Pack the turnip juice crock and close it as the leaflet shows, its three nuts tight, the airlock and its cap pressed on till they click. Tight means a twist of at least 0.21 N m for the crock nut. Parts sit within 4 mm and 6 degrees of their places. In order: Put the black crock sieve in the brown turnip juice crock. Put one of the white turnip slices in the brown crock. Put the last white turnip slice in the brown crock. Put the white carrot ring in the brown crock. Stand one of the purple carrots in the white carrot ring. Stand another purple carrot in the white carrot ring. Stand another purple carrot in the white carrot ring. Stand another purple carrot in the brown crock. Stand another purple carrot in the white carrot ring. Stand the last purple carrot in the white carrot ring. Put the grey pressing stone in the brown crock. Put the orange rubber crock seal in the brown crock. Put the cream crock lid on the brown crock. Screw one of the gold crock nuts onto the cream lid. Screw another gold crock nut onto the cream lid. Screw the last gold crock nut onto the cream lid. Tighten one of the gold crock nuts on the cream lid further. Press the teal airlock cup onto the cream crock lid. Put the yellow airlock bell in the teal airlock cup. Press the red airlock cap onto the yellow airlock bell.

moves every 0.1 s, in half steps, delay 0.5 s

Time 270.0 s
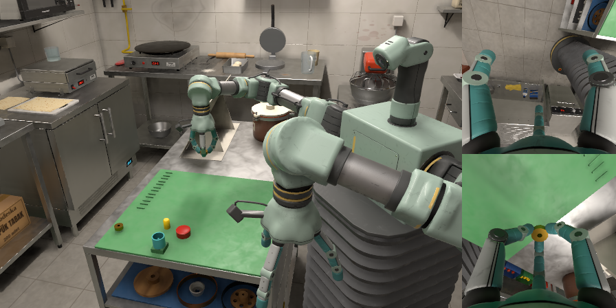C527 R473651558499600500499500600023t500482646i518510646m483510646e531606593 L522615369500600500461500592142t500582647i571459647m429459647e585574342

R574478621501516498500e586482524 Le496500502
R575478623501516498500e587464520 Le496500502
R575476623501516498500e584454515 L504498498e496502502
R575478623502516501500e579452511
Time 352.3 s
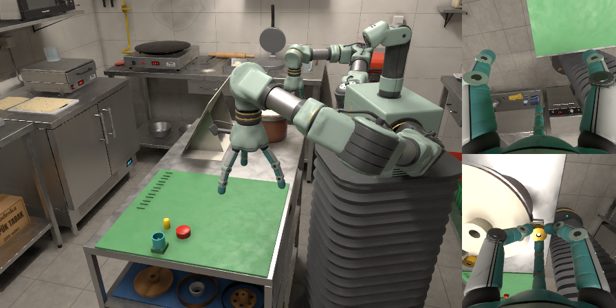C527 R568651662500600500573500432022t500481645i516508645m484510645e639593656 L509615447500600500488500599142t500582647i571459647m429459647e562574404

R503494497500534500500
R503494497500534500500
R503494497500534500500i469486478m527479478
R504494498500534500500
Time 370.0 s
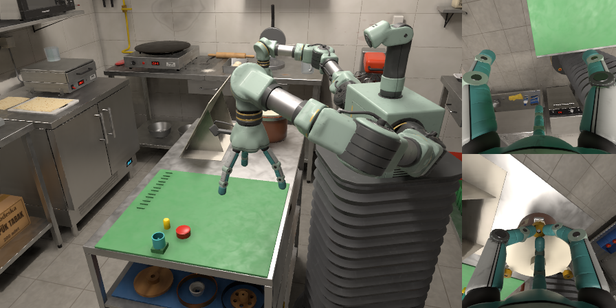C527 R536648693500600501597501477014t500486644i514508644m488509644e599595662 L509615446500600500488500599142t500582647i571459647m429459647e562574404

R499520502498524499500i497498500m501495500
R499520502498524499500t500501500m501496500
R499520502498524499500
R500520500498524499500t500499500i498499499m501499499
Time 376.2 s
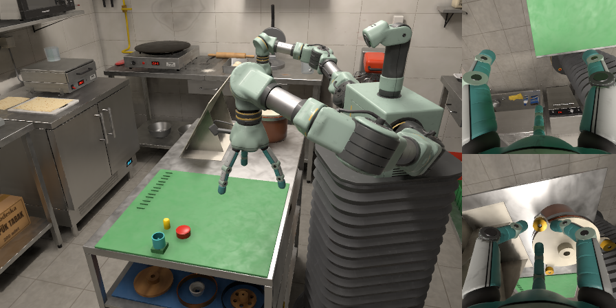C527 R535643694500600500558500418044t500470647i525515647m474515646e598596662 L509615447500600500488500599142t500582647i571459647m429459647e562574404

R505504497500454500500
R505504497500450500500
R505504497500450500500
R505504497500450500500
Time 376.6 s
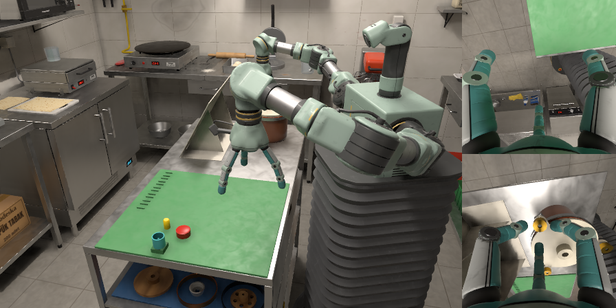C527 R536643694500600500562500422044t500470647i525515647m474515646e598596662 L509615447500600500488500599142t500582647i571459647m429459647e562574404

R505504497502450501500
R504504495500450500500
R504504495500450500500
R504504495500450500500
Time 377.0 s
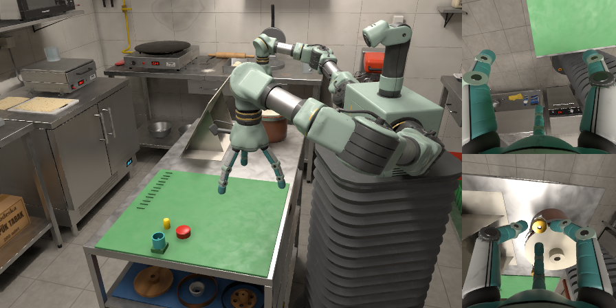C527 R536644694500600500579500438044t500470647i525515647m474515646e599596662 L509615447500600500488500599142t500582647i571459647m429459647e562574404

R504502498500450500500
R504504498500452500500t500504500i497498500m503498500
R504508498500460500500t500503499i496497499m503498499
R504514498500472503500t500506498i492495497m508495497e500512503
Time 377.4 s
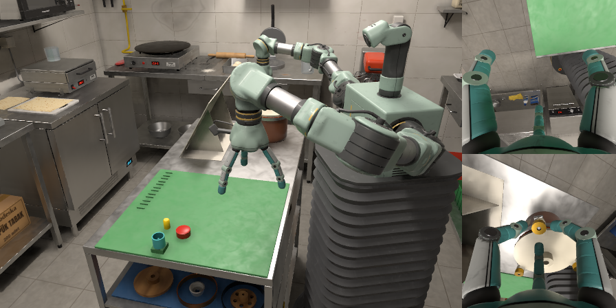C527 R536645693500600500593500463044t500470647i525515647m474515646e599594662 L509615447500600500488500599142t500582647i571459647m429459647e562574404

R504518498500484503500t500501500i499499500m501500500
R504522498t500503499i496498498m504498499
R504516498500498500500t500499501i502501501m499501501
Rt500501500i497498500m502499500
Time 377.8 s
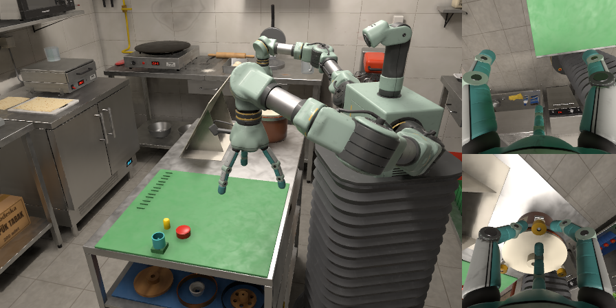C527 R536646693501600500600499491043t500471647i525515647m474515646e599593662 L509615447500600500488500599142t500582647i571459647m429459647e562574404

Rt500498501i502501501m498501501
Rt500502499i497498499m503498499
Rt500499501i503502501m498501501
hold
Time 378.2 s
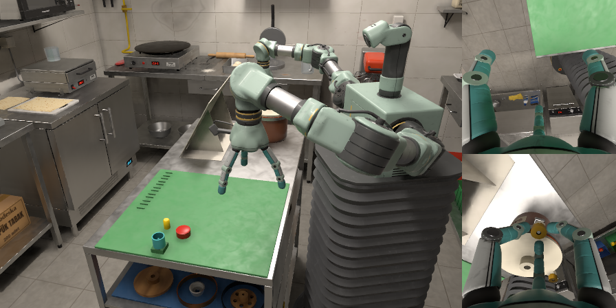C527 R536650693500600500600500504033t500475646i520512646m479512645e600595662 L509615447500600500488500599142t500582647i571459647m429459647e562574404

R504500498t500499501m498501501
R504506498
R504512498
R503514497
R501516498
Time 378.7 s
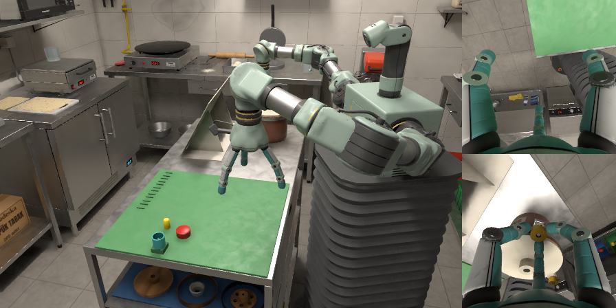C527 R536651693500600500600500504032t500475646i520511646m480512646e600595662 L509615447500600500488500599142t500582647i571459647m429459647e562574404

R500514500
R500512503
hold
hold
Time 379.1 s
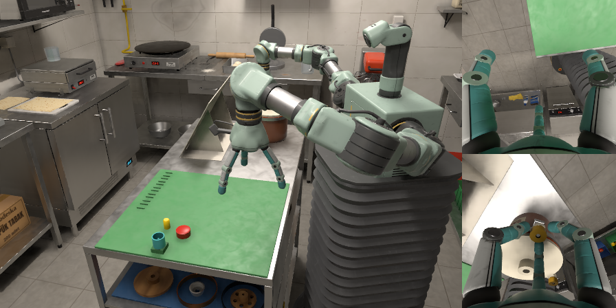C527 R536652693500600500600500504035t500474647i522513647m478513646e600595663 L509615446500600500488500599142t500582647i571459647m429459647e562574404

Rm500500502
hold
hold
Rt500509500i493496500m504498502
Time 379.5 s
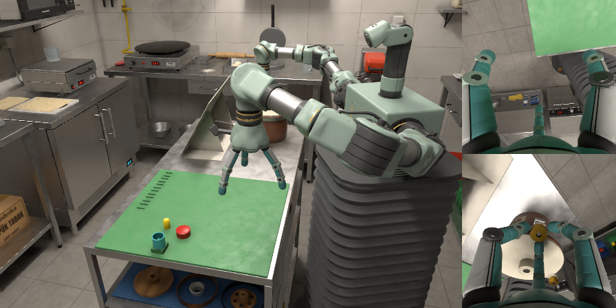C527 R537652692500600499600500504035t500474647i522513647m478513645e600596663 L509615446500600500488500599142t500582647i571459647m429459647e562574404

Rt500512500i490494500m508496502
Rt500506500i493496500
Rt500506499i494496499m505497501
R499514507t500502499i494496499m504497500
Rt500508497i491495496m505497498
Rt500517492i481489489m514492492
Rt500524488i473485483m521488486
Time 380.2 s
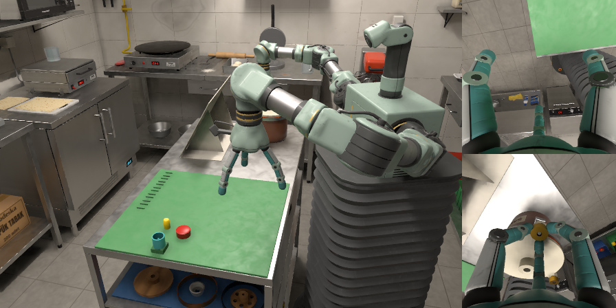C527 R537651692500600499600500504025t500481648i519511648m482510646e600596663 L509615446500600500488500599142t500582647i571459647m429459647e562574404

R502510504t500520490i479487487m516491490
Rt500523488i478485486m519490489
hold
Rm518489489
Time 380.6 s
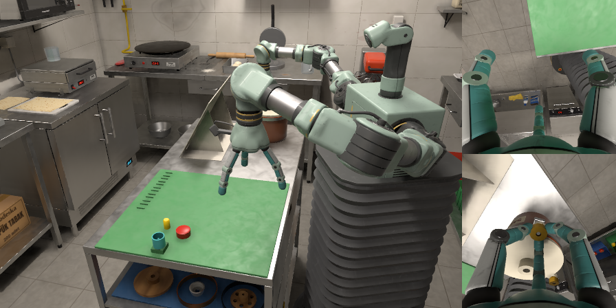C527 R536652693499600500600501504019t500481648i516510647m487507645e600595663 L509615446500600500488500599142t500582647i571459647m429459647e562574404

Ri488483489
Rt500523489i492483492m514489491
R504516511t500521490i498485496m513492492
R504518517t500509495i500491499m509500496
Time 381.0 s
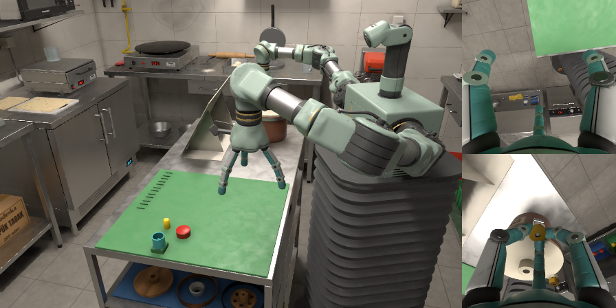C527 R536652693499600500600501504015t500481648i507512644m490507643e600595663 L509615446500600500488500599142t500582647i571459647m429459647e562574404

R502514510498502499500t500492505i517501509m496510507
R506516505500510497500t500491505i517503509
R503502503500500500500
Ri515503508
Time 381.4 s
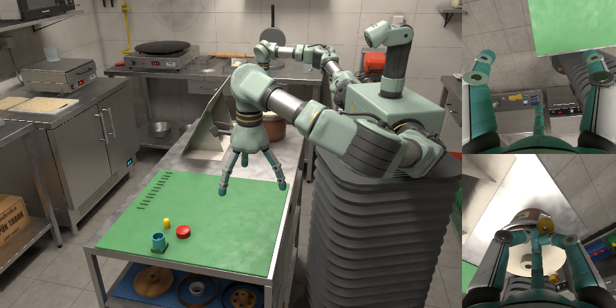C527 R536651691500600500600500504000t500493643i496507638m493498640e600595662 L509615445500600501488499599142t500582647i571459647m429459647e562574404

R496504502i514502507
hold
hold
R499498502
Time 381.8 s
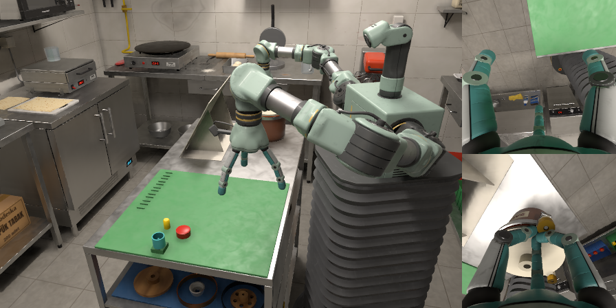C527 R537651693500600500600500501006t500487646i499504639m485505647e600595663 L509615446500600500488500599142t500582647i571459647m429459647e562574404

R500488500i508493502
R501470498
R501456498i504492500
R501454498
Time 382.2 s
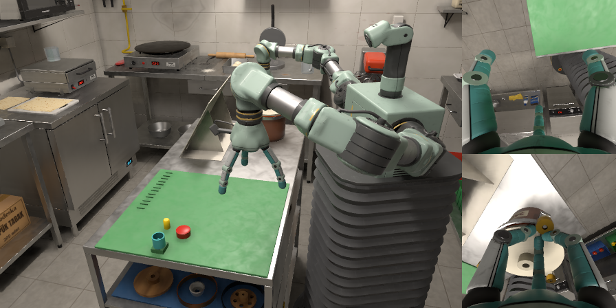C527 R537651693500600500600500503013t500486647i504514644m487507647e600595662 L509615447500600500488500599142t500582647i571459647m429459647e562574404

R500460497t500496500i505494500m497502500
R501472498t500487500i511503500m490506500
R504480498t500485500i513507500m487508500
hold
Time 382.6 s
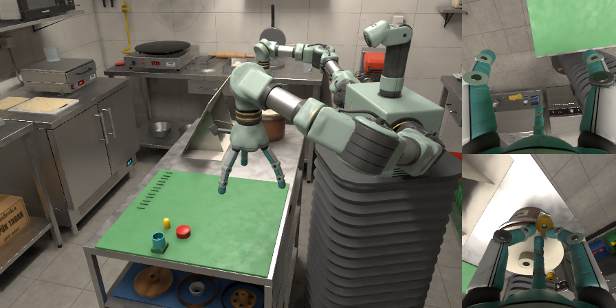C527 R537649693500600500600500503016t500486647i510516647m487507647e600594662 L509615447500600500488500599142t500582647i571459647m429459647e562574404

hold
hold
hold
hold
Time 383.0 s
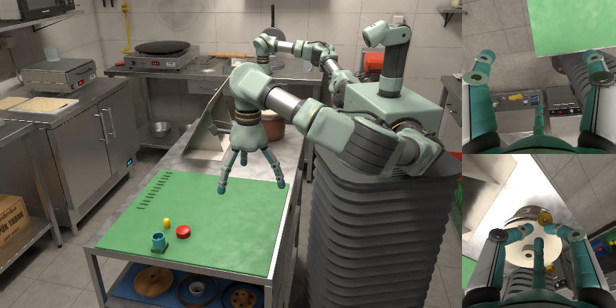C527 R536643693500600500600500504027t500478647i518510647m482510647e600592662 L509615447500600500488500599142t500582647i571459647m429459647e562574404

R503496497
hold
hold
hold
R504504508
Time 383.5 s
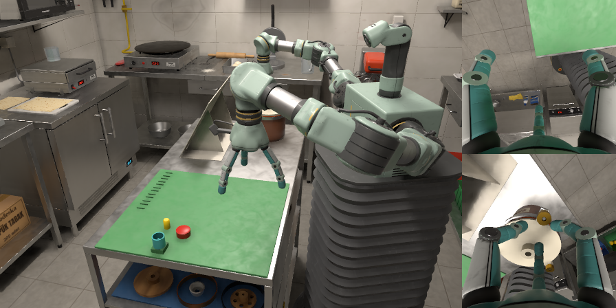C527 R536642693499600500600501504044t500470647i526515647m474515647e600591662 L509615447500600500488500599142t500582647i571459647m429459647e562574404

R504510517
R502518523
R503522521
R503528513
R503532505t500503500i497498500m503498500
R503530500t500505499i494496498m507496498
R503526497t500502500i497498500m503498500
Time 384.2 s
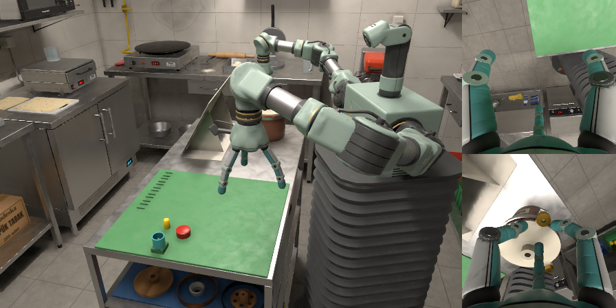C527 R536643694500600500600500504044t500470647i526515647m474515647e599592662 L509615447500600500488500599142t500582647i571459647m429459647e562574404

Rt500505499i493496498m507496498
R503506497t500499501i501501501m498501501
hold
Ri503502501m497502501
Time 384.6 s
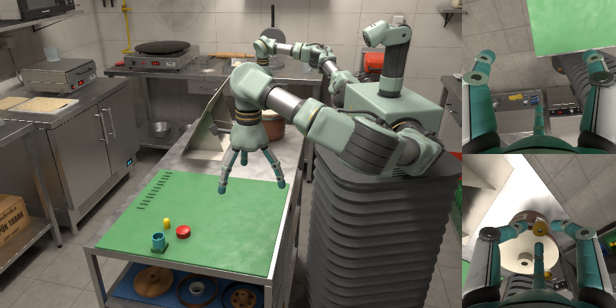C527 R536648697500600500600501504043t500471647i526515647m475515647e598594662 L509615447500600500488500599142t500582647i571459647m429459647e562574404

hold
hold
R506500499
R508500499500502500500t500505500i496498500m504498500
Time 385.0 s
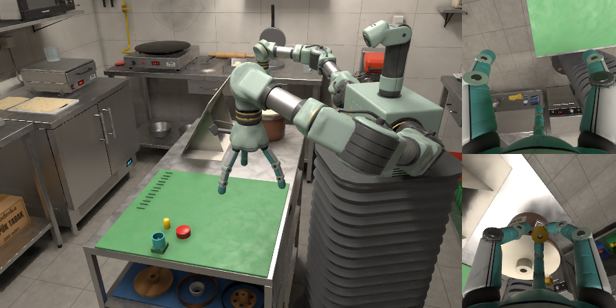C527 R536651697500600500600500504031t500476646i520511646m480512646e598596662 L509615447500600500488500599142t500582647i571459647m429459647e562574404

R508498499500516500500t500512500i490494500m510494500
R506498499500536500500t500508497i491495497m508495497
R504498501500574500500t500516492i480488489m520488489e500512500
R504500501501608498500t500525486i470483479m529483480
R505504504501634498500t500525487i469482479m528484481
R502520504497644497500t500518491m521489486
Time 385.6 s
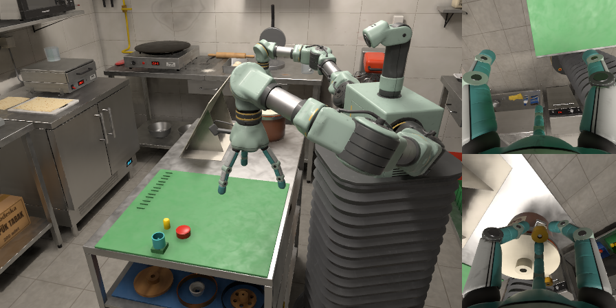C527 R536651697500600500600500504036t500474647i522513647m477513647e598596662 L509615447500600500488500599142t500582647i571459647m429459647e562574404

R499514504498646499500t500510495i483490489m515490490e492526504
R500502503500496500500t500489506i508504506m491504507e496504502
Rt500499502i497498500m502497501e497496500
Rt500509495i485490490m514490491
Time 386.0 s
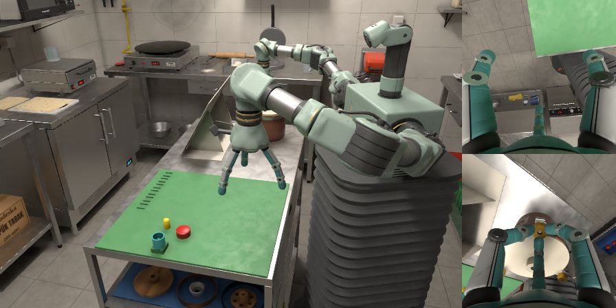C527 R536648697499600500596502471009t500488642i514508644m491504641e598595662 L509615446500600500488500599142t500582647i571459647m429459647e562574404

Rt500517491i478486484m522487484
Rm520488485
Rt500491505i509504507m493505506
R500500500t500490505
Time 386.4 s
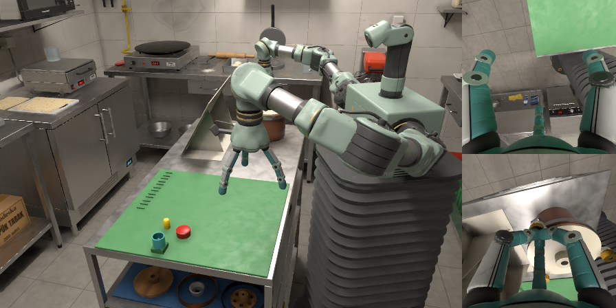C527 R537649697499600500554500416000t500494641i506504641m495504640e598598663 L509615446500600500488500599142t500582647i571459647m429459647e562574404

R500492500
R500482500m496503502
R501472498t500496501i504502501m496502501
R504468498t500489500i510506500m490505500
